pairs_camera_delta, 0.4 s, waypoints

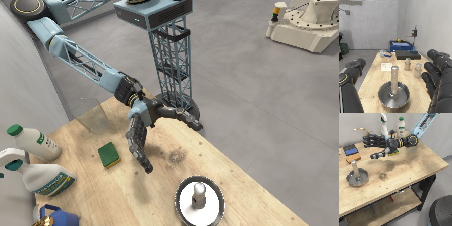R 1 72 386, 55 55 -63, -82 51 -27, 135, tips 0 -81 176, 30 79 178, 0 78 178, -30 78 178. Camera 581, -13 -64 -76

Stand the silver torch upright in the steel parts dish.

done
